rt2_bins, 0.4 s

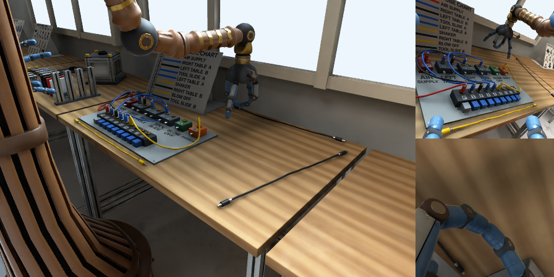R 679 -276 89, -1 0 -100, -29 96 0, 0, tips 0 -7 163, 121 0 174, 0 8 163, -122 0 174. L 124 297 244, 84 -55 1, -19 -26 95, 195, tips 0 110 179, 110 0 179, 0 -109 179, -109 0 179. Camera -221 -1006 505, 63 64 -44, 72 -70 0

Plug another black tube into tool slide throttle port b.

0 153 160 119 127 128 134 255 128 128 128 127 128 129 128 128 128 128 128 128 128 128 128 128 128 128 0 128 128 128 128 128 128 128 128 128 128 128 128
